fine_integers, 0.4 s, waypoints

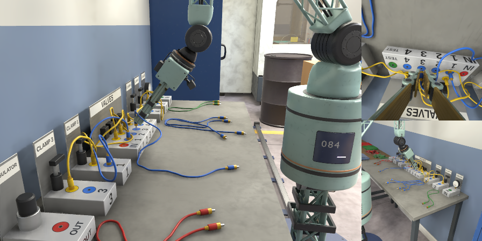R 200 -678 937, 4 -60 -80, 100 5 1, 11. Camera 1160 -372 1249, -94 -16 -31, -17 99 -1
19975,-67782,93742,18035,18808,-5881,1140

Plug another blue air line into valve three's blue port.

19682,-67818,92751,17926,18682,-5996,10
